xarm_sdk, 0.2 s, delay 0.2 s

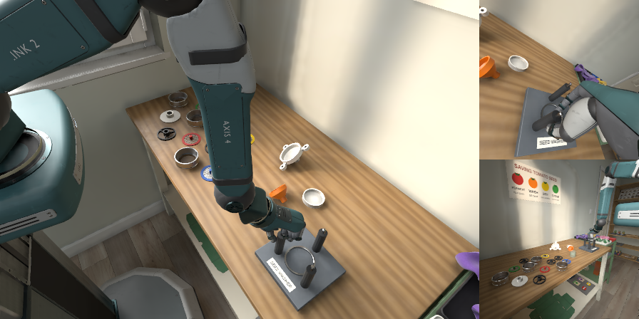R 498 -183 99, 0 0 -100, 91 -41 0, 14, tips 15 27 124, 15 66 125, 6 45 72. Camera 259 -436 718, 30 62 -72, 90 -43 0
arm.set_servo_cartesian([498.0, -183.1, 99.4, 180.0, 0.2, 65.7])
arm.set_gripper_position(121)
arm.move_thumb(15.1, 26.7, 124.0)
arm.move_index(15.4, 66.3, 125.4)
arm.move_middle(6.0, 44.5, 71.5)

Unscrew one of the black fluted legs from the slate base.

arm.set_servo_cartesian([498.6, -183.1, 122.3, 180.0, 0.2, 65.7])
arm.set_gripper_position(129)
arm.move_thumb(15.1, 25.8, 124.0)
arm.move_index(15.2, 66.4, 125.4)
arm.move_middle(6.1, 43.5, 73.7)
